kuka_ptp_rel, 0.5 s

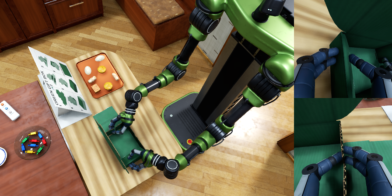R joints -8 11 93 44 -57 65, 705 -80 46, 81 3 -58, 5 -100 0, 0, tips 0 -6 141, 12 7 144, -12 7 144. L joints 7 18 85 73 -76 67, 704 126 68, 64 -40 -65, -13 -89 43, 21, tips 0 19 142, 12 -17 144, -12 -21 145. Torso joints 497. Base. Camera 846 356 1319, -29 -36 -88, -85 53 7

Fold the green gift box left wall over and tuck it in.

L: PTP_REL {A1 -7.78, A2 3.08, A3 0.54, A4 -26.28, A5 -2.69, A6 15.59}
L: GRIP(11.6)
L: SET_thumb({thumb_x 0.0, thumb_y 10.7, thumb_z 3.9})
L: SET_index({index_x 0.0, index_y -9.3, index_z 3.7})
L: SET_middle({middle_x 0.0, middle_y -15.5, middle_z 5.6})
